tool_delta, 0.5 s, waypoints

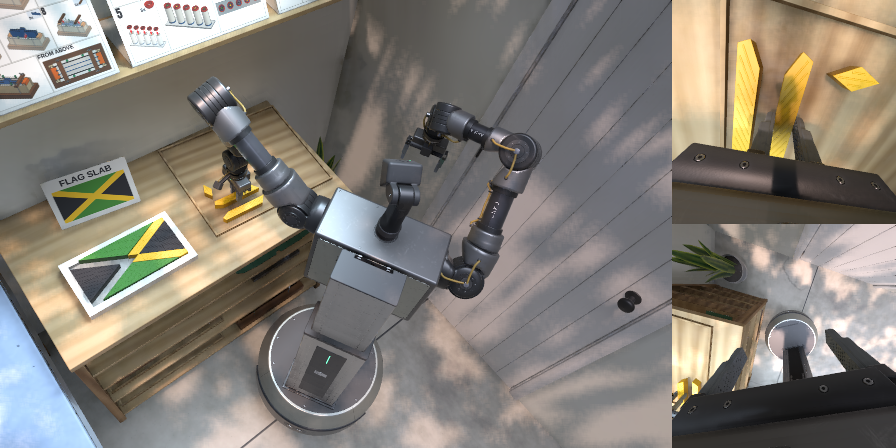R 516 1300 1095, 0 100 0, 93 0 -36, 110. L -87 1528 1045, 0 100 0, -60 0 80, 25. Base. Camera 1574, 15 84 53, 98 -17 0

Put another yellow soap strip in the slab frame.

R500501500500500500500 L525514454500500497495 B500500500
